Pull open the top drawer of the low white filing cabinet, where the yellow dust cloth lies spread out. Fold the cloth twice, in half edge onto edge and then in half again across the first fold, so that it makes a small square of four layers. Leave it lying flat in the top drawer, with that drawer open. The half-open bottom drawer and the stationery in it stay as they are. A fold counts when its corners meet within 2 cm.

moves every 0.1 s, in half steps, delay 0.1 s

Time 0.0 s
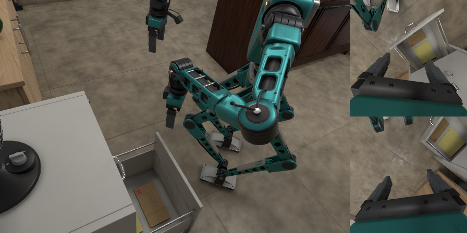C548 R497648480500600500471500404094e544581535 L517671401500600500471500404094e559605342

hold
L493502495499502502500
L485508489497508503491
L478512481493512506500
L472516475492516508491
L467518470490518509500
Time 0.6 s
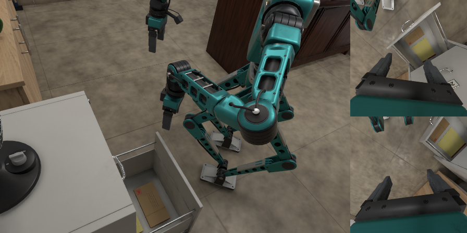C548 R497648480500600500471500404094e544581535 L513674397496600496463495407077e559605342

L462520466489520510491
L460524463489522510500
L457524459487522510490
L454524460486524511500
L454526460486526511491
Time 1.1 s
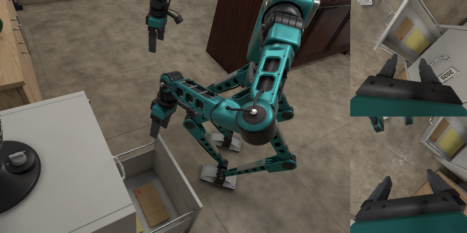C548 R497648480500600500471500404094e544581535 L501680387485598486445480419058e558607343

L453526462488526512500
L451526461487526514491
L451524461485524513500
L455524463486524511491
L457524464488524512500
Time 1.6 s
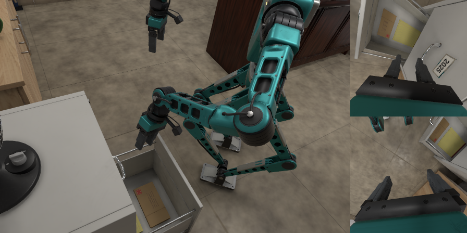C548 R497648480500600500471500404094e544581535 L487688375469593479429462440032e558609344

L459522465489522510500
L463518471489520510500
L467516475490518509500
L473516477492516508500
L476512479494512508500
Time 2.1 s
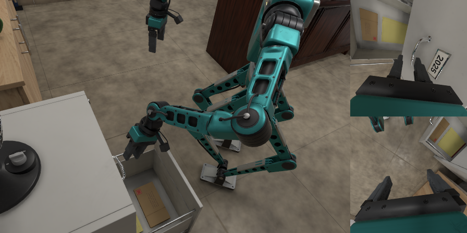C548 R497648480500600500471500404094e544581535 L479693367458588477424452456032e558612345

L484506487496508505500
hold
hold
L500502500
L495510496
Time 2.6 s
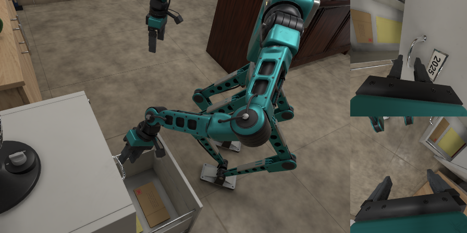C548 R497648480500600500471500404094e544581535 L477694365456587477423450459032e558613345

L491518496
L485524494
L482528492
L480530491
L480530491
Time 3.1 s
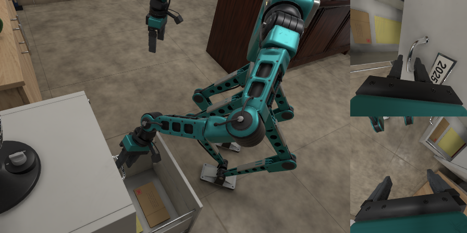C548 R497648480500600500471500404094e544581535 L472701363456587477423450459032e556619349

L484526491
L487520494
L494510498
L498502499
hold
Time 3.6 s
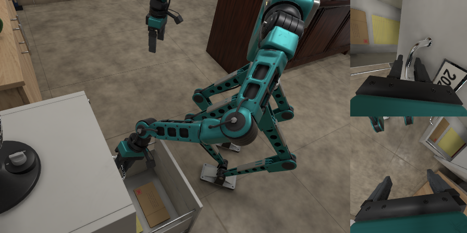C548 R497648480500600500471500404094e544581535 L470705362456587477423450459032e555622352

L500500500500500500468
hold
hold
hold
hold
hold
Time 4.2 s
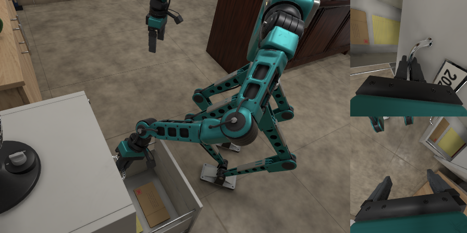C548 R497648480500600500471500404094e544581535 L470705362456587477423450459013e555622352

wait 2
L500498500
L504498502
L509498504
L515500506500500500500
L520500509
L526500511
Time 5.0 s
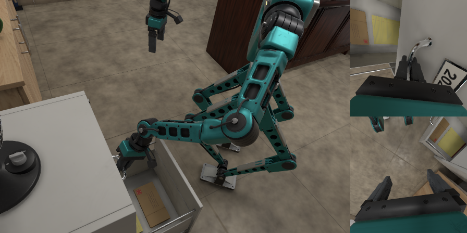C548 R497648480500600500471500404094e544581535 L471705363455586477424449460013e556622352

L533500514
L533498514
L535498515
L535498515
L540496518
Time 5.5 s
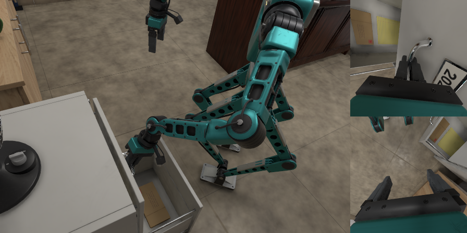C548 R497648480500600500471500404094e544581535 L480705368455586477424449460013e559620349

L546496520
L548496521
L548498521
L547496523
L549496523
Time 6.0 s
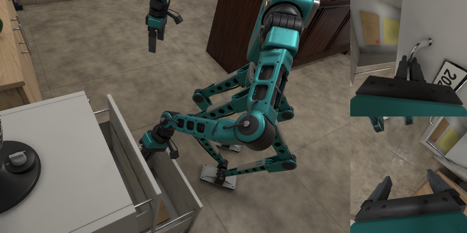C548 R497648480500600500471500404094e544581535 L491705373455586477424449460013e564618346

L549496523
L549496523
L549496523
L549496523
L549498523
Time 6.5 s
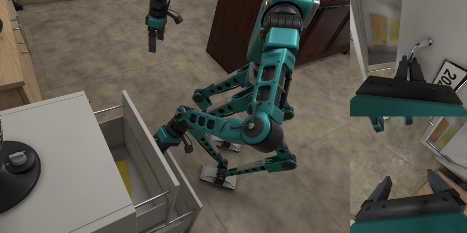C548 R497648480500600500471500404094e544581535 L505705381455586477424449460013e567618345

L549498523
L549498523
L549498523
L551500524
L551500524
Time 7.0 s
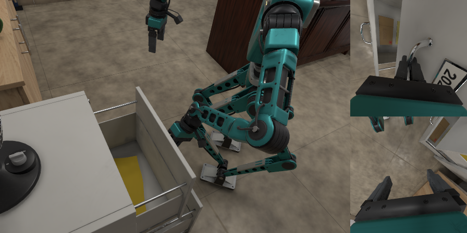C548 R497648480500600500471500404094e544581535 L516705387455586477424449460013e572619345

L551500524
L550500522
L548500521
L546500520
L542500518
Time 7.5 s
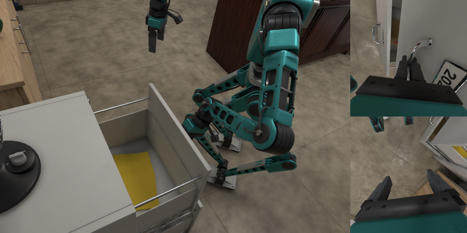C548 R497648480500600500471500404094e544581535 L528705393455586477424449460013e576622346

L539498517
L533498514
L528498510
L519498506
L515498505
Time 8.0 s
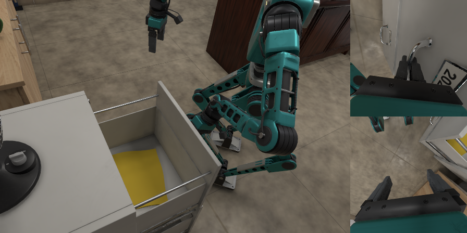C548 R497648480500600500471500404094e544581535 L535705397455586477424449459013e580624347

hold
hold
hold
L508498501
L514498504
L521498507
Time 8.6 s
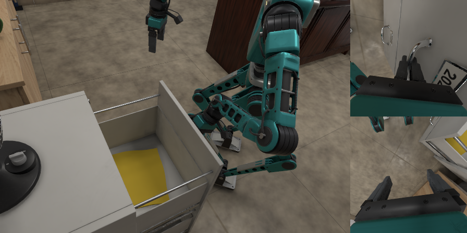C548 R497648480500600500471500404094e544581535 L537705398455586477424449459013e580625347

L526498509
L533498514
L537500516
L540500518
L538498519
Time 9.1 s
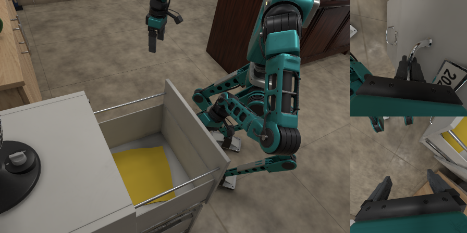C548 R497648480500600500471500404094e544581535 L545705402455586477424449459013e585628349

L538498519
L536498518
L532498516
L529498515
L522498510
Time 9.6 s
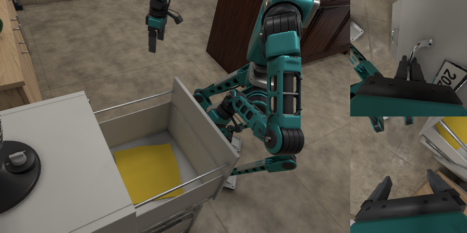C548 R497648480500600500471500404094e544581535 L552705405455586477424449459013e589630351

L517500507
hold
hold
hold
L504500500501500498523
hold
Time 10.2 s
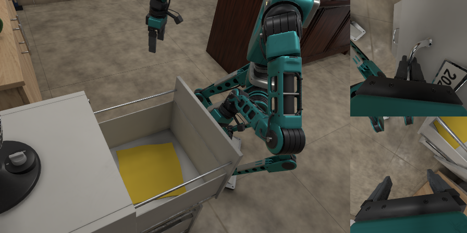C548 R497648480500600500471500404094e544581535 L553705406455586477424449459013e590631351

hold
L502500501
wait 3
L500500500
hold
hold
L504486500503502497500
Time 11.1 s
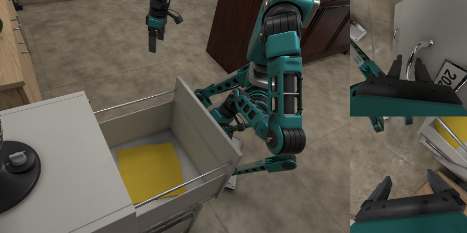C548 R497648480500600500471500404094e544581535 L554705406456587477424450459036e590631351

L509472500507502494500
L511472496508500491500
L513478495507500488500
L516484498506500487500
L520488500505500485500
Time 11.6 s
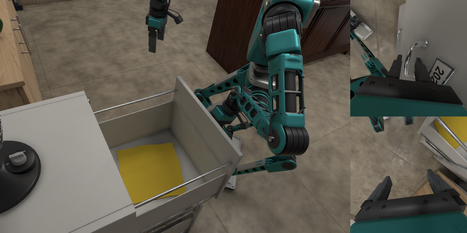C548 R497648480500600500471500404094e544581535 L557699406464592483419460457036e587624346

L521492496504500482500
L524492495502502479500
L528492495503502477500e475476487
L530494496505500478500
L530494496505500478500
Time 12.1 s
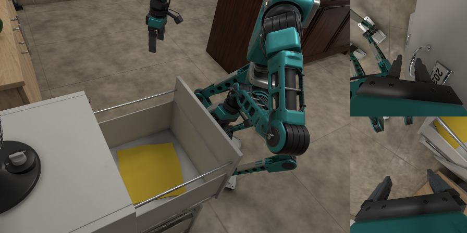C548 R497648480500600500471500404094e544581535 L564697405480597487413476456036e582618343

L531494494504500476500
L532494492505500474500
L534492493505500474500
L534492493505500474500
L533492490506500472500
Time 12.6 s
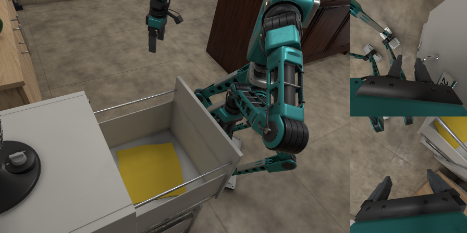C548 R497648480500600500471500404094e544581535 L574694403506600493410502456036e576611340

L530488487506500472500
L528484486506500472500
L526480485504500471500
L523474482502500470500
L523466477503500469500
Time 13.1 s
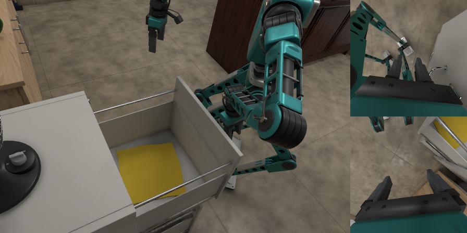C548 R497648480500600500471500404094e544581535 L581690400530595497414526456036e568599338

L524458475503500469500
L523454477501498468500
L521452481501498468500
L518450484501500468500
L512444488500500470500
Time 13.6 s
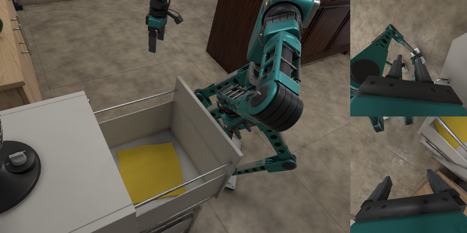C548 R497648480500600500471500404094e544581535 L587677394559581500427553457036e558583339

L495436487499500478500
L477430483497500486500
L457426479496500489500
L442428473496502494500
L436444472494502504500
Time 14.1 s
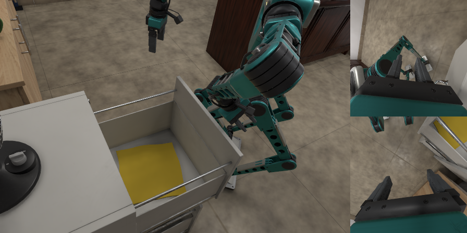C548 R497648480500600500471500404094e544581535 L581659389569572498435561456036e552559346

L435462474494502515500
L430474480495504522500
L426480490493504525500
L425486496492502527500
L427492497494502528500e507478509
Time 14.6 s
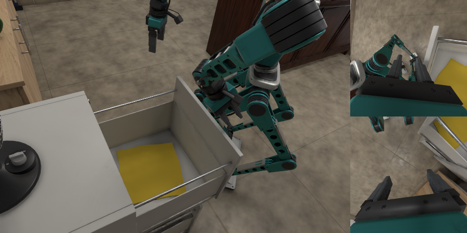C548 R497648480500600500471500404094e544581535 L561650383555583492424546454036e556546350

L433498495500504526500e508482508
L438502493502506525500
L442508492505506524500
L445514491507506523500
L448520490508506521500
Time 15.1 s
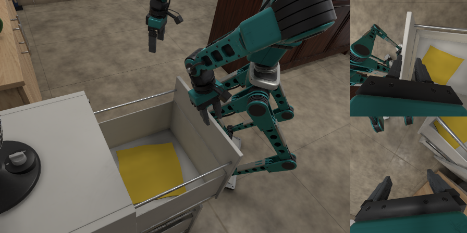C548 R497648480500600500471500404094e544581535 L542651381531595491412525459036e558544350

L450524489506506520500
L454526491506506520500
L458528492507506518500
L460528491507506518500
L465530491505506518500
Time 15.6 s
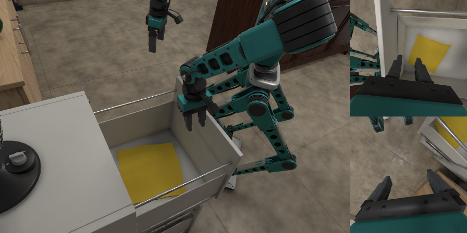C548 R497648480500600500471500404094e544581535 L531658378515599495407512464036e558549347

L468530493504506515500
L472530494505504513500
L476528496505504513500
L480524496504502511500
L488514497502502505500
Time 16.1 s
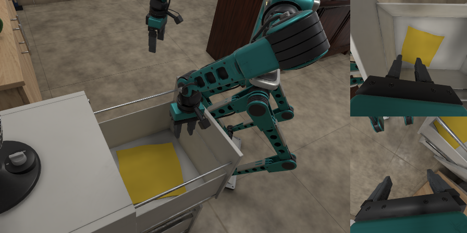C548 R497648480500600500471500404094e544581535 L523666376501600499405501469036e557555345

hold
hold
hold
L497504501500504500500
L494510504500510500503
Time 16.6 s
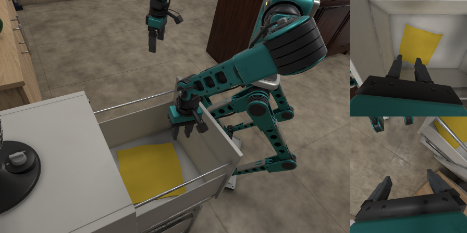C548 R497648480500600500471500404094e544581535 L522667376500600500404500471036e557556344

L491516507500516500500
L488518508500518500505
L488518508500520500500
L487520510500522500503
L484524511500526500500
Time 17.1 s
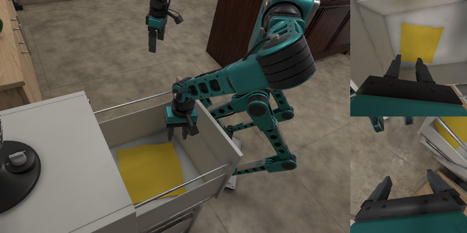C548 R497648480500600500471500404094e544581535 L518673379500600500400500491044e556565342

L484528513500526500500
L485530515499528502500
L484532517499530502504
L482532516500530500500
L480534515500532500503
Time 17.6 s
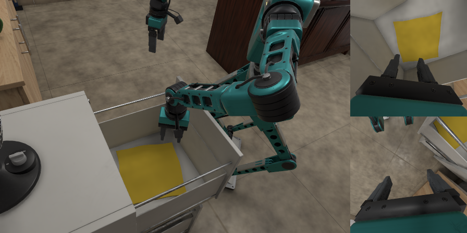C548 R497648480500600500471500404094e544581535 L514681382500600500401500516048e559587339

L479534517500532500500e524604506
L480536520500532500500e515594515
L480540520499534502500e506578522
L481542522499534502503
L481542522500534500500
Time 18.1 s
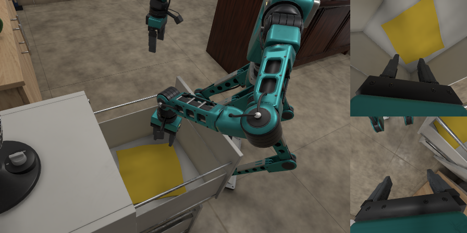C548 R497648480500600500471500404094e544581535 L508692388500600500413500549054e562611343

L480542522500534500500
L480542522500534500500
L480542522501534503500
L479542524501532503500
L478542525500532500500
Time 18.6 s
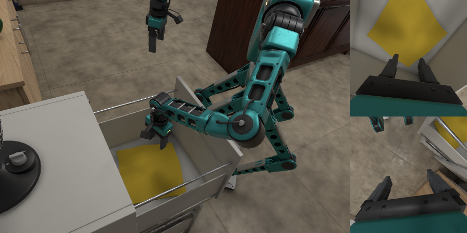C548 R497648480500600500471500404094e544581535 L503703393500600500431500573054e558623352

L478542525500532500500
L479542524500530500500
L481542522499528502500
L482540521499526502500
L484538521500524500500
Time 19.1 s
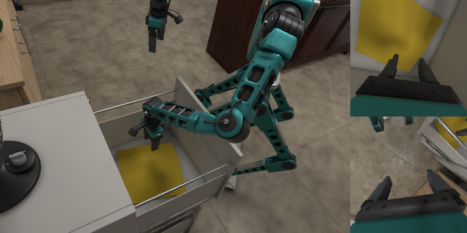C548 R497648480500600500471500404094e544581535 L497715400500600500455500589054e553632361

L484536521502522501500
L487534520500522500500
L486528518499520502500
L487524516499516502500
L491520511500512500500
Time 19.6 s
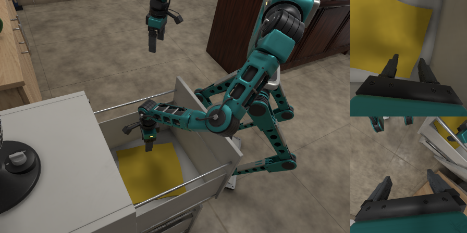C548 R497648480500600500471500404094e544581535 L493724405500600500473500596054e549636370

L495512507
L499504502500502500500
hold
hold
L500512500
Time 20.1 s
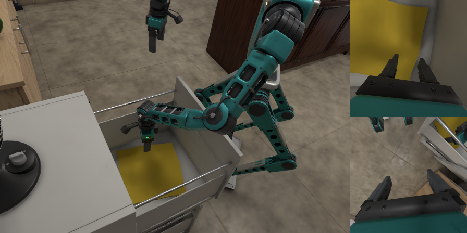C548 R497648480500600500471500404094e544581535 L492725406500600500476500597054e548637371

L503524499
L502532501
L500534500
L500534500
L501530498
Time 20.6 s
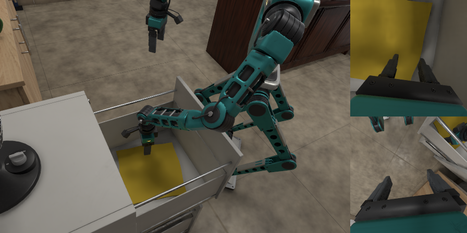C548 R497648480500600500471500404094e544581535 L493735406500600500476500597054e547640376

L500524500
L500518500
L500514500
L500510500
L500506500
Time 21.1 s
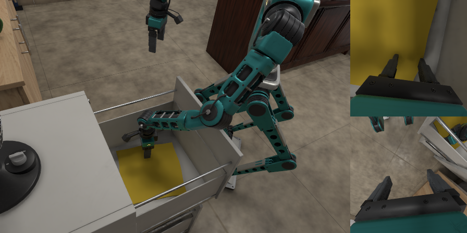C548 R497648480500600500471500404094e544581535 L493739406500600500476500597054e547641380

hold
L500502500
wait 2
L498504499
L498506499500500500494
L500506500
hold
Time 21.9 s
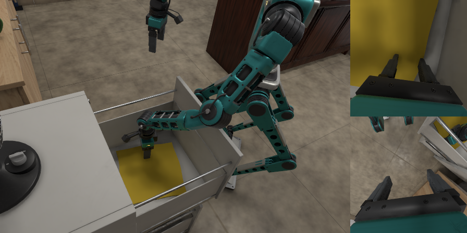C548 R497648480500600500471500404094e544581535 L492739406500600500476500597051e547642381

hold
L503506499500500500495
hold
L503506499
hold
L503506499500500500495
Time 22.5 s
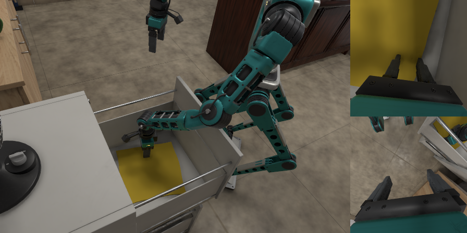C548 R497648480500600500471500404094e544581535 L492739406500600500476500597043e547642381

hold
hold
L503506499500500500494
hold
hold
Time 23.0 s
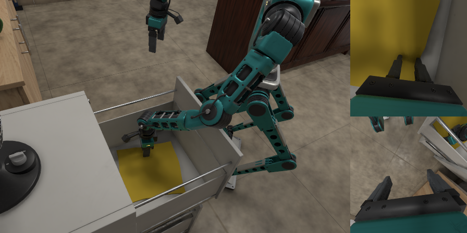C548 R497648480500600500471500404094e544581535 L492739406499600500476500597034e547642380

hold
L502506501501500498494
hold
L504504502
hold
L502506501500500500495
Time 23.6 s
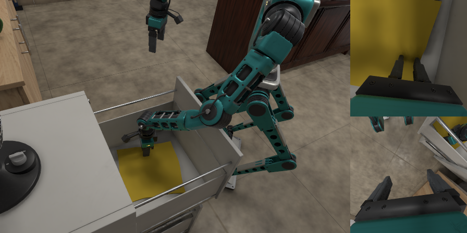C548 R497648480500600500471500404094e544581535 L492739406500600500476500597028e547642380

hold
hold
hold
L502506501500500500494
hold
hold
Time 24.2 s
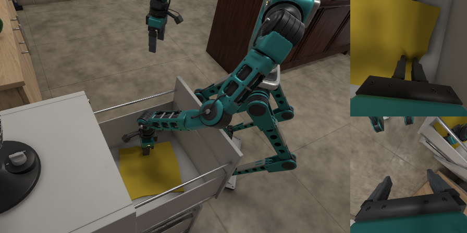C548 R497648480500600500471500404094e544581535 L492739406499600500475500597019e547642380

hold
L504504500501502498494
hold
L503506499
hold
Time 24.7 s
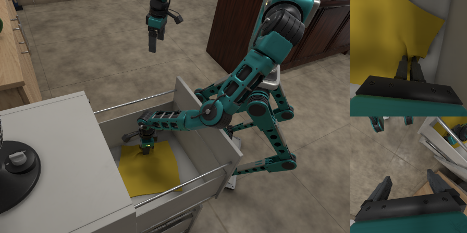C548 R497648480500600500471500404094e544581535 L492739406500600500476500597013e547642380

L503504499500500500496
hold
hold
hold
L503506499498500499497
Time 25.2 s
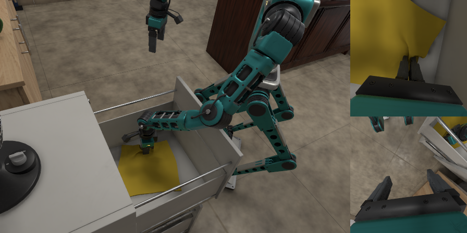C548 R497648480500600500471500404094e544581535 L492739406499600500476500597005e547642380

hold
hold
hold
L503504499500500500497
hold
hold
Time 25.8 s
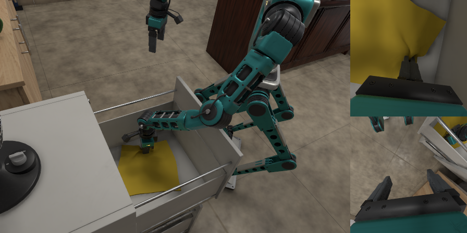C548 R497648480500600500471500404094e544581535 L492739406499600500476500597004e547642380

hold
hold
L503504499501500498504
hold
hold
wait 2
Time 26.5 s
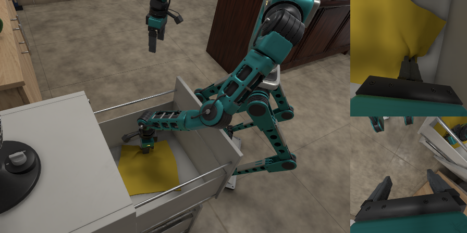C548 R497648480500600500471500404094e544581535 L492739406500600500476499597004e547642380

hold
L503498499
L503490497
L502482494
L501474494
L502466490
L503460488
